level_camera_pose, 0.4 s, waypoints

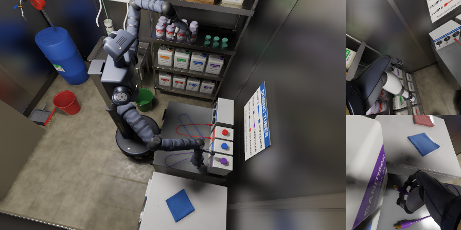R 256 1267 309, 39 92 10, -43 27 -86, 3, tips 21 34 106, 18 57 108, 7 46 62, -11 44 55, -22 42 50. L 90 779 1076, 0 100 0, -100 0 1, 96, tips 15 12 123, 21 -106 124, 4 -106 125, -13 -107 122, -28 -104 102. Base. Camera 1303, 3 87 49, 100 -4 0
R564817327539592510457527414003t500500500i500500500m500500500r500500500l500500500 L523695519500600500400500501096t500500500i500500500m500500500r500500500l500500500 B500500500

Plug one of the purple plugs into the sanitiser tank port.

R565817327540590515473528408001t500510495i502490494m500499500r501500499l501499500 L522695519
